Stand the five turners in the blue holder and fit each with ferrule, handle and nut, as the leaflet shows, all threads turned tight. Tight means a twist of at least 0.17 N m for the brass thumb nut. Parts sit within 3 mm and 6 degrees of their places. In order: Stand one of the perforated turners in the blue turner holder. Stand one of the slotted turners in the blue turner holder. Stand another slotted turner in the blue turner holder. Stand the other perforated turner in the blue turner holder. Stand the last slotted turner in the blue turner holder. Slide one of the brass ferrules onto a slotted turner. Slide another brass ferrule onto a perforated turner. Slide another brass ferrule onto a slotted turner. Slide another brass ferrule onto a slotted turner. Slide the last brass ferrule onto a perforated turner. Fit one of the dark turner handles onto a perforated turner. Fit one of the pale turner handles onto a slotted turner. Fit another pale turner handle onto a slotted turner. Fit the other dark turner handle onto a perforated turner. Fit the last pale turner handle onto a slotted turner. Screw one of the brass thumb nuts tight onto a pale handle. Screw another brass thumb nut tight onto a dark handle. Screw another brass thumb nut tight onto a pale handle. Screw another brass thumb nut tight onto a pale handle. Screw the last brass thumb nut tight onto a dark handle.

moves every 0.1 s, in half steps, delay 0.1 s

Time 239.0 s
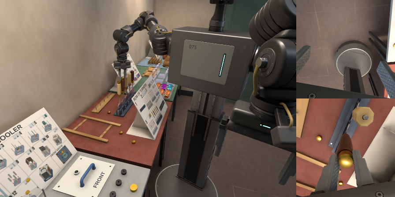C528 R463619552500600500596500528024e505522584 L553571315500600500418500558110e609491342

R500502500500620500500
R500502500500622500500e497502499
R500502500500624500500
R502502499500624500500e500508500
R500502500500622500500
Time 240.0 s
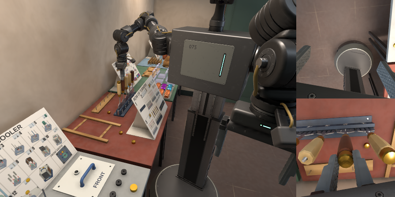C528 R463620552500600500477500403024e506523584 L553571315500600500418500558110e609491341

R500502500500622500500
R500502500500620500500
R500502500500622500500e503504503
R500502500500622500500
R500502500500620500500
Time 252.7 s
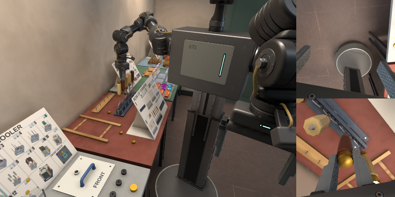C528 R463620552501600500558500418024e505523584 L553571315500600500418500558110e609491341

R502500499501622502500e508504504
R500500500501620502500
R500500500500622500500
R500500500500622500500e500504500
R500500500500620500500
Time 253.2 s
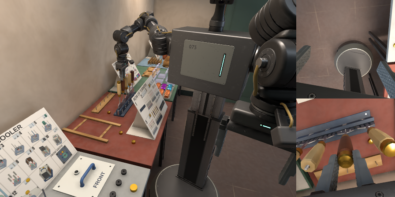C528 R463620552500600500457500410024e506523584 L553571315500600500418500558110e609491342

R500500500500622500500
R500500500500622500500e500504500
R500500500500622500500
R500500500500622500500
R500500500500620500500e500504500
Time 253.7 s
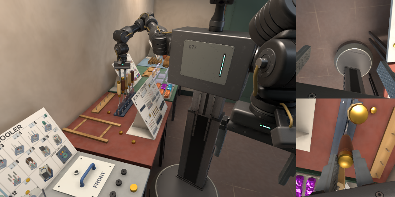C528 R463620552500600499400500493024e506524584 L553571315500600500418500558110e609491342

R500500500500622500500
R500500500500622500500
R500500500500622500500e497502499
R500500500500620500500
R500500500500620500500e501506502
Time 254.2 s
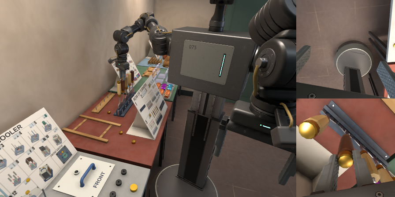C528 R463620552500600500445500584024e506524585 L553571315500600500418500558110e609491342

R500500500500620500500
R500500500500620500500
R500500500500596500500e500502500
R500500500500552500500
hold
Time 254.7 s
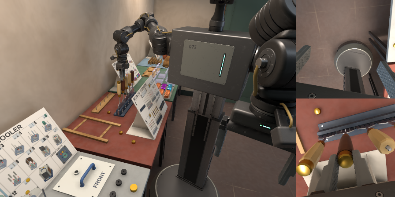C528 R463620552500600500535500594024e506524585 L553571315500600500418500558110e609491341

hold
hold
R500500500500498500510
R500500500500498500507
R500500500500500500500
hold
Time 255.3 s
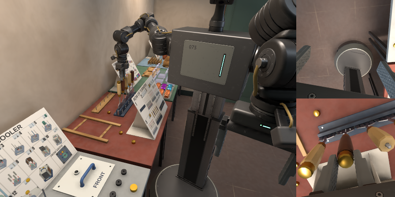C528 R463620552500600500537500593031e506525585 L553571315500600500418500558110e609491342

R502500499500492500500
R502500499500452500500
R500500500500410500500
R500500500500386500500e500500500
R500500500500380500500
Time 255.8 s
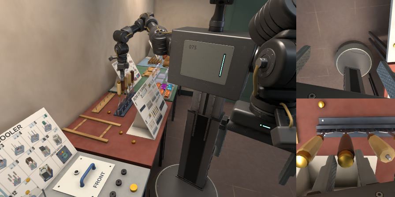C528 R463621552500600500497500600031e506524585 L553571315500600500418500558110e609491342

R500500500500380500500e503504503
R501500502500378500500
R500500500500378500500
R500500500500378500500e500498500
R500498500500378500500
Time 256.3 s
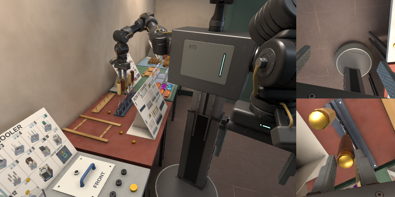C528 R463621552500600499412500547031e506524585 L553571315500600500418500558110e609491341

R500498500500378500500e503504503
R502500499500380500500
R500500500500380500500
R500500500500380500500
R500500500501378502500e499498498
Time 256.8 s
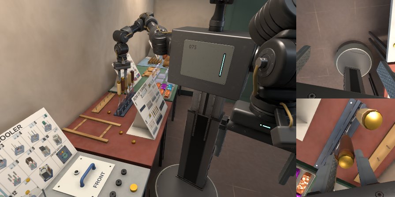C528 R463620552501600500416500446031e506524584 L553571315500600500418500558110e609491341

R502500499500378500500
R500500500500378500500e503502503
R500498500500380500500
R500500500498380501500
R501500502500378500500e503500501
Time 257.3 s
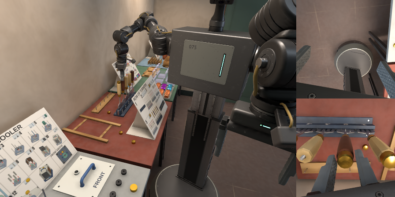C528 R463620552500600500506500400031e505523584 L553571315500600500418500558110e609491342

R500500500500380500500
R500500500500380500500
R500500500500380500500e500498500
R500500500500378500500
R500498500500378500500e500502500
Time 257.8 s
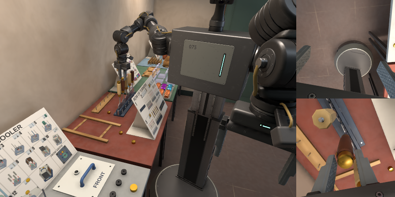C528 R463621552500600500590500456031e505523584 L553571315500600500418500558110e609491341

R500500500500378500500
R500500500500388500469
R500500500500426500500
R500498500500470500500
hold
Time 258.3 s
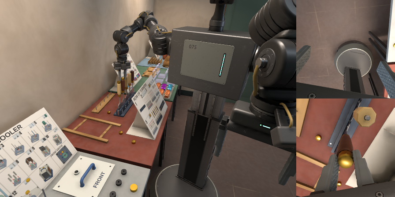C528 R463621552500600500592500539024e505522584 L553571315500600500418500558110e609491341

R500500500500508500500
R502500499500548500500e500506500
R502500499500590500500
R500500500500614500500e503504503
R500500500500622500500
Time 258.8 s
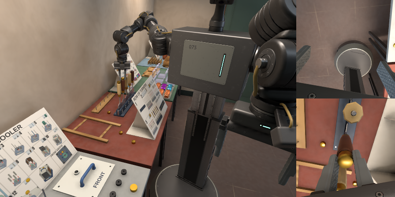C528 R463621552500600501600500499024e505522584 L553571315500600500418500558110e609491342

R500500500500622500500e501506502
R500500500500622500500
R500500500500620500500
R502500499500620500500e503500501
R502500499500620500500
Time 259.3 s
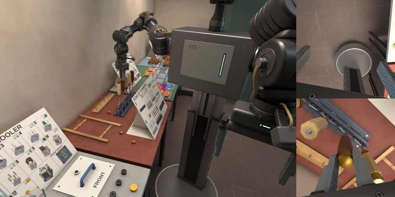C528 R463621552501600500549500413024e505523584 L553571315500600500418500558110e609491342

R500500500500622500500e506508504
R500500500500620500500
R500500500500620500500
R500500500500620500500e503502501
R500500500500622500500
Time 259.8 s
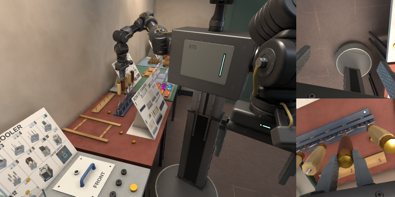C528 R463621552501600500448500415024e505523584 L553571315500600500418500558110e609491342

R500500500500620500500
R500500500500622500500e503504501
R500500500500622500500
R500500500500622500500
R500500500500622500500e503502501
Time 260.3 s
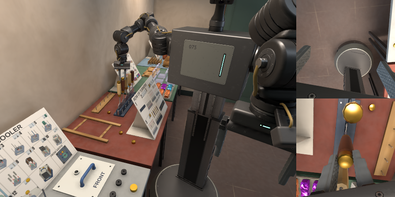C528 R463621552500600499400500503024e506524585 L553571315500600500418500558110e609491341

R500500500500622500500
R500500500500620500500e500506500
R500500500500620500500
R500500500500622500500
R500500500500622500500e497500499
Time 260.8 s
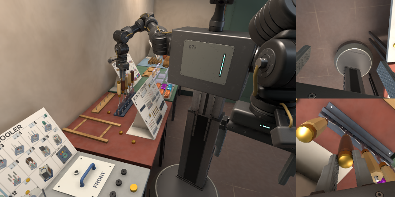C528 R463621552500600500454500589024e506525585 L553571315500600500418500558110e609491342

R500500500500622500500
R500500500500612500500e501506502
R500500500500574500500
hold
R500500500500506500500
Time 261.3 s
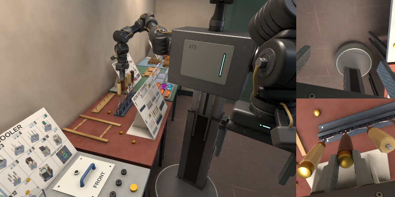C528 R463621552500600500537500593024e506525585 L553571315500600500418500558110e609491341

hold
hold
R500500500500500500510
R500500500500500500507
hold
hold
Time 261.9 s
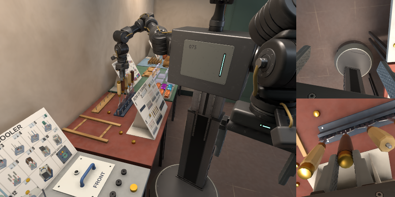C528 R463621552500600500538500593030e506525585 L553571315500600500418500558110e609491341

hold
hold
R502500499500474500500
R502500499500428500500
R500500500500392500500e500500500
R500500500500380500500
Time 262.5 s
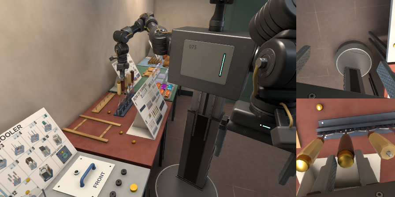C528 R463621552499600500507500600031e506525585 L553571315500600500418500558110e609491341

R500500500500378500500e500502500
R501500502500376500500
R500498500500376500500e500502500
R500498500500378500500
R500500500501378502500
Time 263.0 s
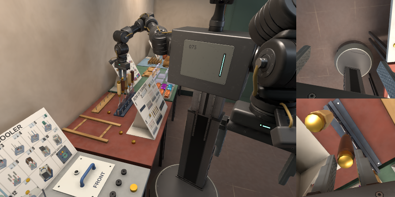C528 R463621552500600499416500554031e506525585 L553571315500600500418500558110e609491341

R500500500501378502500e499496498
R502500499500378500500
R500500500500378500500e497500499
R501500502500380500500
R500500500500378500500e498504501
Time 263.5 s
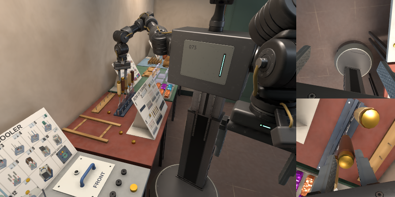C528 R463621552500600499412500452031e506524584 L553571315500600500418500558110e609491342

R502500499500378500500
R500500500500378500500
R501500502500376500500e500498500
R500498500500378500500
R500498500500378500500
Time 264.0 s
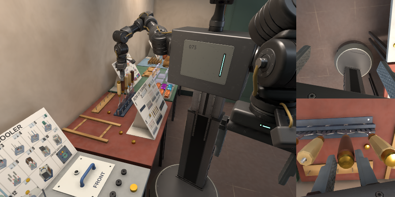C528 R463621552501600500500500400031e505523584 L553571315500600500418500558110e609491342

R500500500500380500500e501500502
R500500500498376501500
R500500500498376501500
R501500502500402500469e500498500
R500500500500450500500
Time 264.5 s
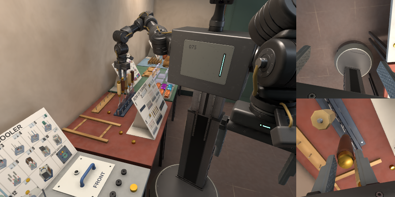C528 R463621552500600500587500451031e505523584 L553571315500600500418500558110e609491342

hold
hold
R500500500500526500500
R502500499500570500500
R502500499500604500500e503504501
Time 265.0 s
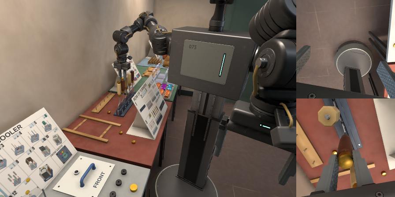C528 R463621552501600500588500453024e505523584 L553571315500600500418500558110e609491341

R500500500500618500500
R500500500500618500500
R500500500500620500500e503504501
R500500500500620500500
R500500500500620500500
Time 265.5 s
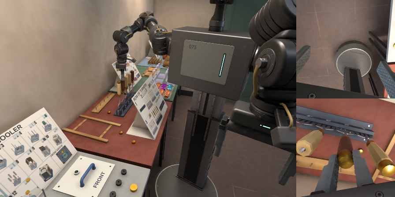C528 R463621552501600500506499400024e505523584 L553571315500600500418500558110e609491341

R500500500500620500500e503504501
R500500500502620499500
R500500500502620499500
R500500500500620500500e503504501
R500500500500620500500
